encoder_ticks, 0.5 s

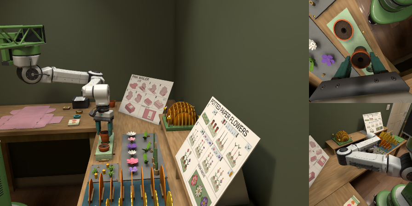R joints 36 78 96 126 103 92 17, 315 -439 874, -1 0 -100, -1 100 0, 55. Torso joints 374. Base. Camera -910 -1089 1445, 92 28 -29, 29 -96 -1
2461,2937,3141,3479,3219,3093,2242,55,374,0,0,2048

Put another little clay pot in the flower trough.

2460,2909,3191,3460,3270,3065,2251,53,374,0,0,2048
